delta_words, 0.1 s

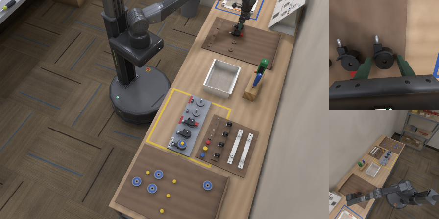R 565 1375 1520, 0 100 0, 40 0 92, 61. Base. Camera 2189, 0 86 50, 100 0 0

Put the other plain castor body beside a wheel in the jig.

R right 0 close 31 B500500500
